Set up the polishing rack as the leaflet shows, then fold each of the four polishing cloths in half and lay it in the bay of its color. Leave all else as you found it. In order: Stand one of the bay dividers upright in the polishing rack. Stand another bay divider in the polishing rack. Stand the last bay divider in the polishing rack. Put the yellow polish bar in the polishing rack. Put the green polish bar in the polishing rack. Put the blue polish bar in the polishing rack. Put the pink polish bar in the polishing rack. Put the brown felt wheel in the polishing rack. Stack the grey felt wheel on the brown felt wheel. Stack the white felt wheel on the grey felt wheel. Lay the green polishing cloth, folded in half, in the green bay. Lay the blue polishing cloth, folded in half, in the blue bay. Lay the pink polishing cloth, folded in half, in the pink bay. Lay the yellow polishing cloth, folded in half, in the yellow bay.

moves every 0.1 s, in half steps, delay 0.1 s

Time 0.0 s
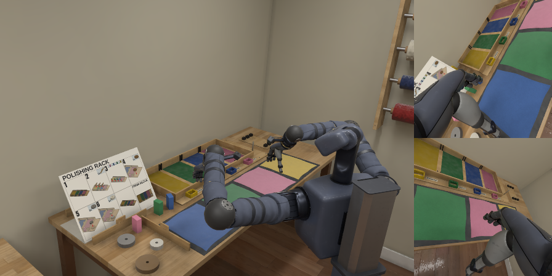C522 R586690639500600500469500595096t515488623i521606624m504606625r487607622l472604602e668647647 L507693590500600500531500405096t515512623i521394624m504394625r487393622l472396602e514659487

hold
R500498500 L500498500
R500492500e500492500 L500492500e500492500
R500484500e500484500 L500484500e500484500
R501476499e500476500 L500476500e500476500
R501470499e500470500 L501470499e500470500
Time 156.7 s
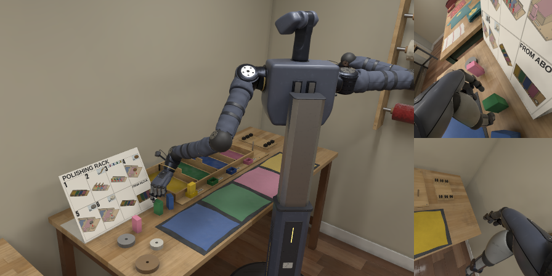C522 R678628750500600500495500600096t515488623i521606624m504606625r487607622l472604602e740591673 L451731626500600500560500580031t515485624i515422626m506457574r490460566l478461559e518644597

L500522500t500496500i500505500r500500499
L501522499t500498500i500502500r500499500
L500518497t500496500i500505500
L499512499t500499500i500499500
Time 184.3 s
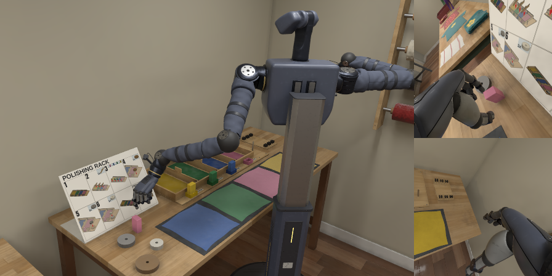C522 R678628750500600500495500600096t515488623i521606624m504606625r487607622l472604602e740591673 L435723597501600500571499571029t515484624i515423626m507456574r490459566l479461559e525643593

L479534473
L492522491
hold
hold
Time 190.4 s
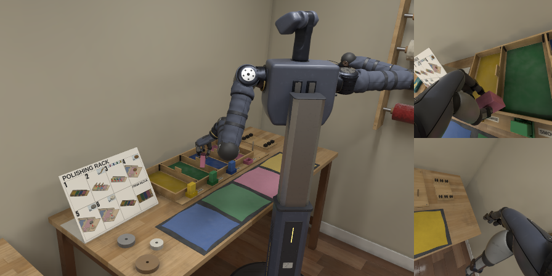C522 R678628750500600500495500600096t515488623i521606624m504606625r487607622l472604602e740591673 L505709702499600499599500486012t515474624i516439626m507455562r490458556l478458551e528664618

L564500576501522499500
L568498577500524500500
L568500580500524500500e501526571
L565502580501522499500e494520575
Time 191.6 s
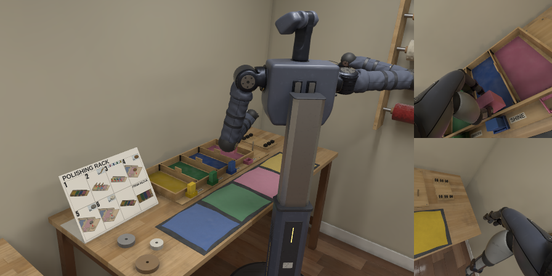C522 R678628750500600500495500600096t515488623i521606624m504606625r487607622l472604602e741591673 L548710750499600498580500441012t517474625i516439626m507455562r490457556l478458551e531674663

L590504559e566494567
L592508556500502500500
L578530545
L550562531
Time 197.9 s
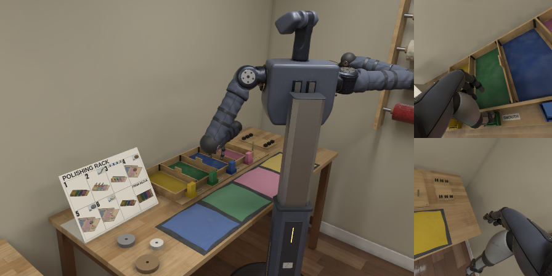C522 R678628750500600500495500600096t515488623i521606624m504606625r487607622l472604602e740591673 L516717710500600499594500465028t515483625i515423626m506456574r490460566l478460559e506658625

L434496412499484501500e470436425
L440496411499484501500e478434429
L444494410500484500500e483430429
L446494404500484500500e488424430
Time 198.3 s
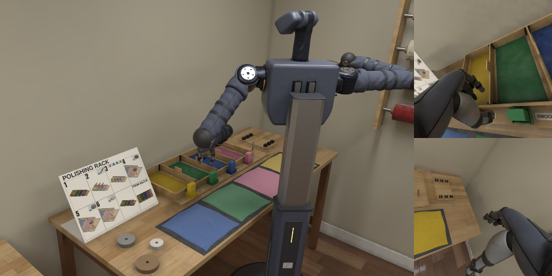C522 R678628750500600500495500600096t515488623i521606624m504606625r487607622l472604602e740591673 L502716690500600499597499476028t515483625i515423626m506456574r490460566l478460559e500643608

L449496401499484501500e496422435
L451496405500484503500e505426440
L457498416501486501500e511436448
L468500431500488500500e560472441
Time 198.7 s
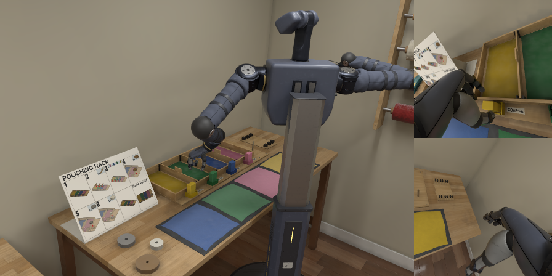C522 R678628750500600500495500600096t515488623i521606624m504606625r487607622l472604602e740591673 L492715671500600500599500487028t515483625i515423626m506456574r490460566l478460559e500630598

L475500440500490500500e628512432
L475500438499490501500e655524440
L467496420499488501500e661520458
L461494406500486500500e649512475
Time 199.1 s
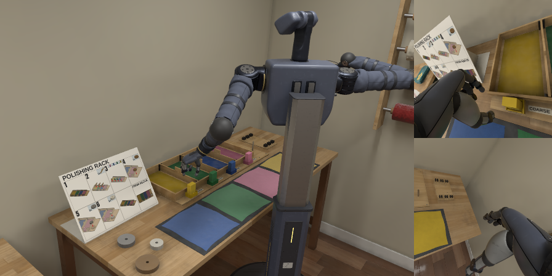C522 R678628750500600500495500600096t515488623i521606624m504606625r487607622l472604602e741591673 L484715654501600499600499496028t515483625i515423626m506456574r490460566l478460559e531629583

L460494400501484501500e620504489
L463494403500484503500e591500498
L465496401499484501500e568500502
L465494399500484500500e551500503
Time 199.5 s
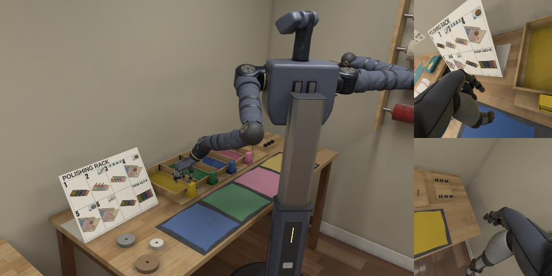C522 R678628750500600500495500600096t515488623i521606624m504606625r487607622l472604602e740591673 L477713635500600500600500507028t515483625i515423626m506456574r490460566l478460559e549629581

L466490400500484500500e540498503
L466486400499484501500e529498504
L466486400499484501500e517498502
L466488400500484500500e508500500
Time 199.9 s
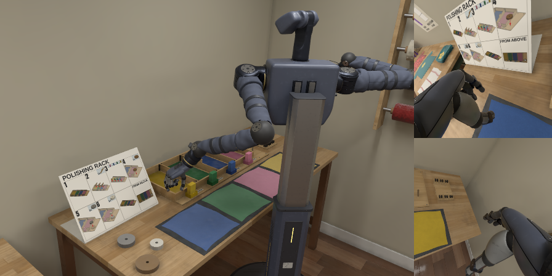C522 R678628750500600500495500600096t515488623i521606624m504606625r487607622l472604602e740591673 L470711612501600500598500519028t515483625i515423626m506456574r490460566l478460559e557628582

L466490397500484500500e501500499
L469492394500484500500e496500499
L471490394500484500500e490498499
L472490397499484501500e483500498
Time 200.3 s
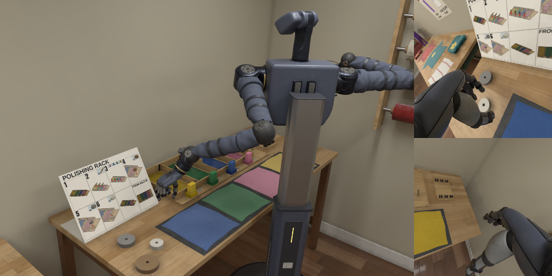C522 R678628750500600500495500600096t515488623i521606624m504606625r487607622l472604602e741591673 L462709589501600500595499531028t515483625i515423626m506456574r490460566l478460559e558628581

L473488398499484501500e479500497
L473488398500484500500e473500497
L473490398500484500500e467500498
L475494399499484501500e460500499
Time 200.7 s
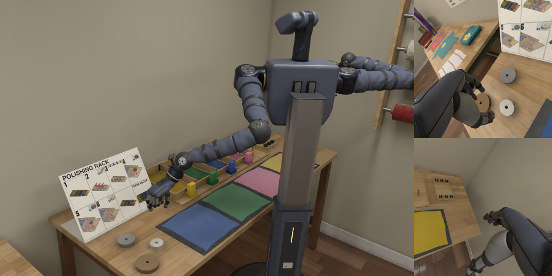C522 R678628750500600500495500600096t515488623i521606624m504606625r487607622l472604602e741591673 L456706563501600501590499544028t515483625i515423626m506456574r490460566l478460559e550627580

L473490398499488501500e455508503
L472486402e451518510
L477490421497498500500e454520512
L488494444497498500500e464514511
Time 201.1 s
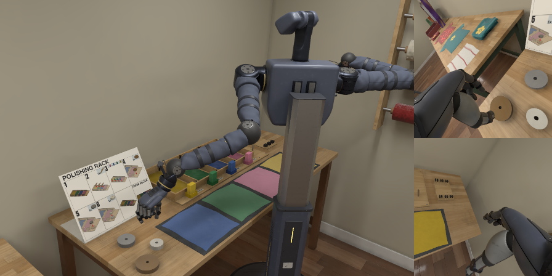C522 R678628750500600500495500600096t515488623i521606624m504606625r487607622l472604602e740591673 L450704541500600501587499550028t515483625i515423626m506456574r490460566l478460559e540630582

L496498472e482508505
Le496504502
L500498500
L500498500500500500500
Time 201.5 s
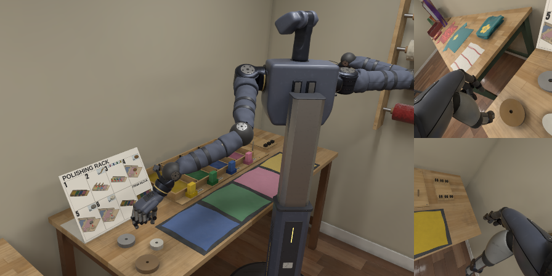C522 R678628750500600500495500600096t515488623i521606624m504606625r487607622l472604602e740591673 L449703536500600500586500550028t515483625i515423626m506456574r490460566l478460559e537631582

hold
hold
hold
Lt499503501i500495501m500500506
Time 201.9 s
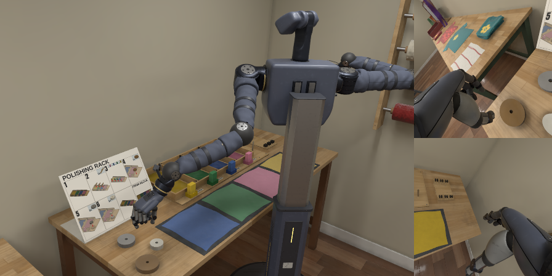C522 R678628750500600500495500600096t515488623i521606624m504606625r487607622l472604602e741591673 L449703536500600500586500550028t515483625i515423626m506456574r490460566l478460559e537631582

Lt499513501i503485501m499497523
Lt500522500i505476500m499475544
Lt500525498i506477498m500443544
Li506486497m501441527
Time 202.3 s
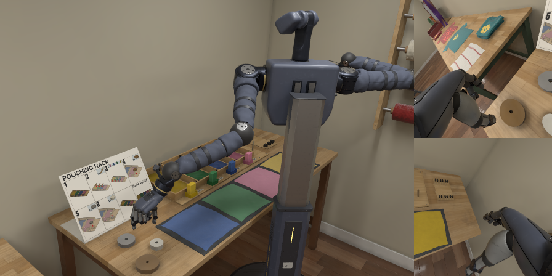C522 R678628750500600500495500600096t515488623i521606624m504606625r487607622l472604602e741591673 L449703536500600500586500550059t515499626i519403627m505446609r490460566l478460559e537630582

Lt500509498m501463507
Lm501484499
hold
hold
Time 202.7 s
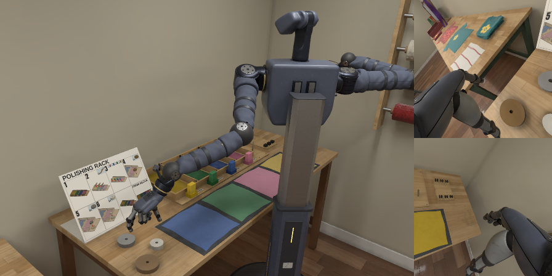C522 R678628750500600500495500600096t515488623i521606624m504606625r487607622l472604602e741591673 L449703536500600500586500550096t515512623i523398626m506396625r490460566l478460559e537630582

R500508500e500508500 L500508500e501508501
R500520500e500520500 L500522500e501522501
R500534500e500534500 L500534500e500534500
R500544500e500542500 L500542500e500542500
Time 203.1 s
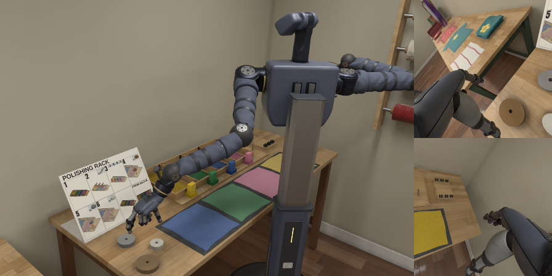C522 R678630750500600500495500600096t515488623i521606624m504606625r487607622l472604602e740593673 L449706536500600500586500550096t515512623i523399626m506393625r490460566l478460559e537633583

R500552500e501544499 L500552500e497548503
R500550500e501544499 L500550500e497546503
R500542500e500542500 L500542500e500542500
R500540500e500540500 L500540500e501540499
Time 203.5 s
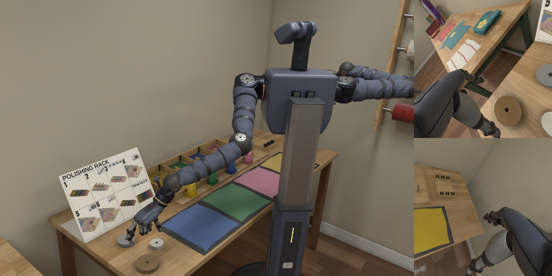C522 R678641750500600500495500600096t515488623i521606624m504606625r487607622l472604602e741603673 L449716536500600500586500550096t515512623i523399626m506393625r490460566l478460559e537643583

R500542500e500542500 L500542500e500542500
R500540500e500542500 L500542500e500542500
R500542500e500542500 L500540500e500542500
R500540500e500542500 L500540500e500540500
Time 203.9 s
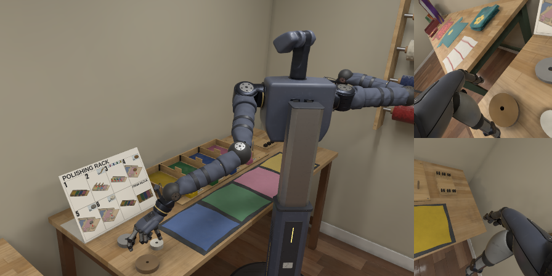C522 R678651750500600500495500600096t515488623i521606624m504606625r487607622l472604602e741614673 L449727536500600500586500550096t515512623i523399626m506393625r490460566l478460559e537654583

R500540500e500540500 L500542500e500540500
R500540500e500540500 L500540500e500540500
R500534500e499540501 L500534500e501538499
R500526500e500538503 L500524500e505532497
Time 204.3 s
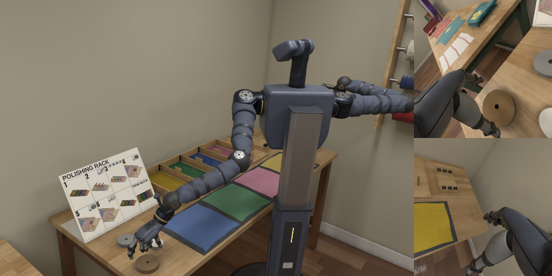C522 R678659750500600500495500600096t515488623i521606624m504606625r487607622l472604602e741621673 L449735536500600500586500550096t515512623i523399626m506393625r490460566l478460559e537661583

R500512500e500522503 L500512500e504518496
hold
hold
hold
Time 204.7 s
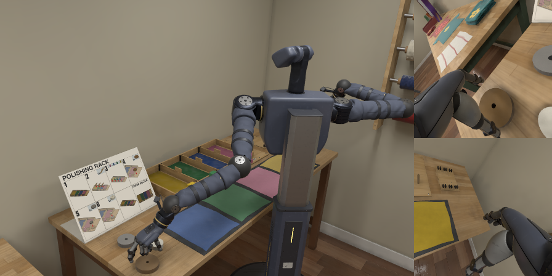C522 R678663750500600500495500600096t515488623i521606624m504606625r487607622l472604602e741626673 L449738536500600500586500550096t515512623i523399626m506393625r490460566l478460559e538665582

hold
hold
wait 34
L501502499
L503506500
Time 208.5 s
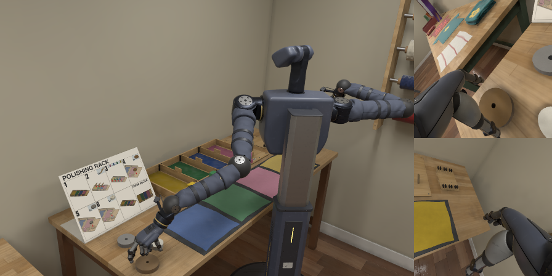C522 R678663750500600500495500600096t515488623i521606624m504606625r487607622l472604602e740626673 L449738536500600500586500550096t515512623i523399626m506393625r490460566l478460559e537666582

L504510501e502516507
L504510501e502518510
L503510500e500514508
L500510500e499510507
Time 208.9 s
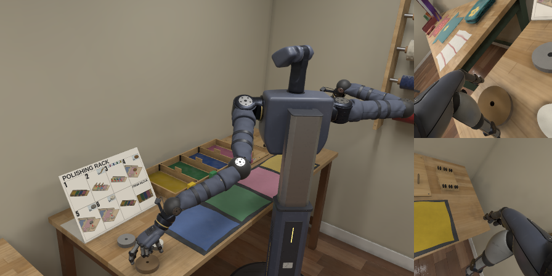C522 R678663750500600500495500600096t515488623i521606624m504606625r487607622l472604602e741626673 L450740536500600500586500550096t515512623i523399626m506393625r490460566l478460559e538668584

L501512501e499510507
L503512500e499510507
L503510500e499510507
L500510500e499510507
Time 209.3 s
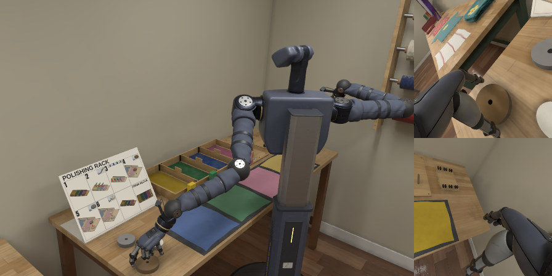C522 R678663750500600500495500600096t515488623i521606624m504606625r487607622l472604602e741626673 L450743536500600500586500550096t515512623i523399626m506393625r490460566l478460559e537671585

L500512500e496512507
L501514501e496512507
L503514500e496508507
L501512499
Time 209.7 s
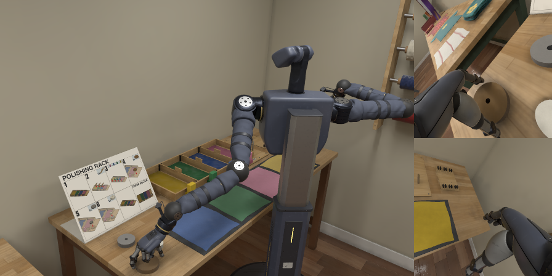C522 R678663750500600500495500600096t515488623i521606624m504606625r487607622l472604602e741626673 L451746536500600500586500550096t515512623i523399626m506393625r490460566l478460559e536673587

L500510500
L499510501
L497510500
L497508500
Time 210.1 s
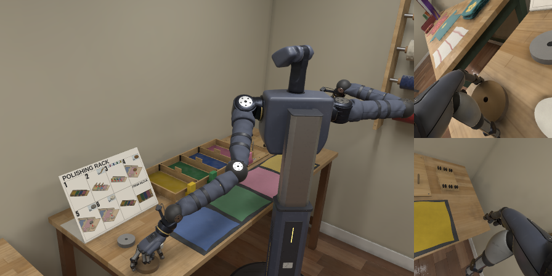C522 R678663750500600500495500600096t515488623i521606624m504606625r487607622l472604602e741626673 L450748536500600500586500550096t515512623i523399626m506393625r490460566l478460559e535674588

L500506500
hold
Li500495498
Li500494498
hold
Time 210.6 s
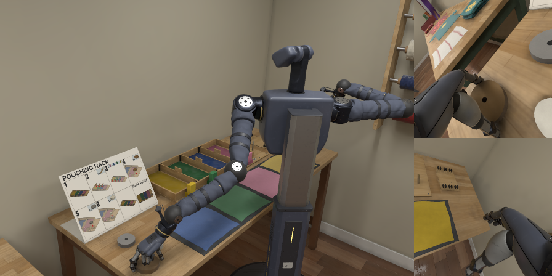C522 R678663750500600500495500600096t515488623i521606624m504606625r487607622l472604602e741626673 L450749536500600500586500550096t515512623i523398625m506393625r490460566l478460559e535674588

Lt500495501i501499499m500503500
Lt500491502i500505501m500506501
Lt500491501m500506500
Lt500494500i500501500m500506500
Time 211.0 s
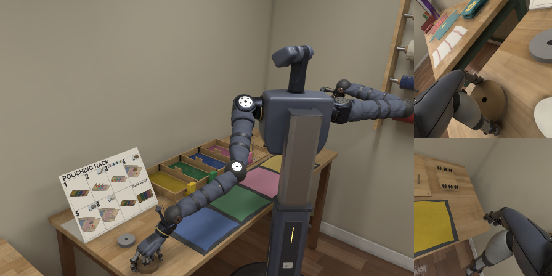C522 R678663750500600500495500600096t515488623i521606624m504606625r487607622l472604602e741626673 L450749536500600500586500550091t515506624i523401626m506398625r490460566l478460559e535674588

Lt500501500i500496499m500505500
Lt500501500m500505500
Li500496499m500505500
Lt500498500m500501500
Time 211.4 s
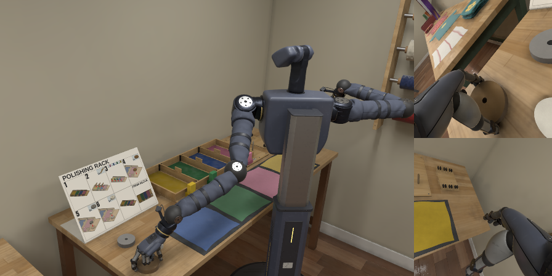C522 R678663750500600500495500600096t515488623i521606624m504606625r487607622l472604602e741626673 L450749536500600500586500550091t515507624i523397625m506404625r490460566l478460559e535674588

Lt500489502i500503501m500503500r500500499l501500499
Lt500481502i500507502m500507500r500500497l501500497
Lt501474502i500511503m500512500
Lt500477501m500515500r500500497
Li499509502m500516500r500500497l500500498
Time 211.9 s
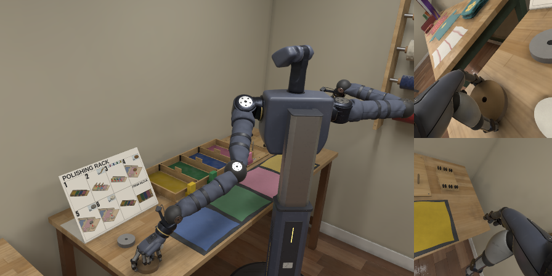C522 R678663750500600500495500600096t515488623i521606624m504606625r487607622l472604602e741626673 L450749536500600500586500550085t515502625i524400626m506403625r490460563l479460557e535674588

Lt500477501l500500498
Lr500500497l500499498
Lm500515499r500500497l500499498
hold
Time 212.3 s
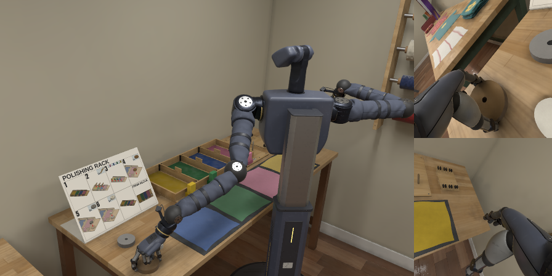C522 R678663750500600500495500600096t515488623i521606624m504606625r487607622l472604602e740626673 L450749536500600500586500550085t515502625i523401626m506403625r490460560l479460554e535674588

Lr500499498l500499498
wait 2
L500494500t499477501i500508502r499499499l500499498
L500486500
L500478500
